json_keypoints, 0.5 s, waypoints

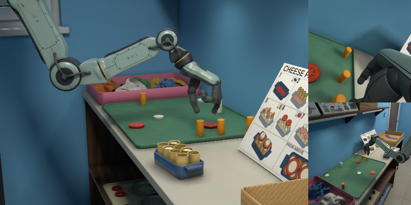R 528 -401 103, -1 0 -100, 63 -78 0, 22, tips 20 27 149, 20 85 150, 8 53 89, -13 48 79. Base. Camera -686 -1455 501, 66 71 -23, 73 -68 -2
{"arm": {"points": [528.4, -400.3, 222.9, 514.4, -384.1, 102.9, 540.9, -417.1, 102.8], "thumb": [19.5, 27.2, 148.7], "index": [19.8, 84.7, 150.4], "middle": [8.2, 52.5, 89.0], "ring": [-13.4, 48.5, 79.5]}, "base": [0.0, 0.0, 0.000]}

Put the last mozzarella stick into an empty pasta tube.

{"arm": {"points": [692.5, -298.2, 224.9, 676.9, -284.5, 104.8, 708.8, -312.1, 104.9], "thumb": [19.7, 27.5, 148.7], "index": [20.2, 84.3, 150.4], "middle": [8.1, 52.7, 89.1], "ring": [-13.4, 48.5, 79.6]}}
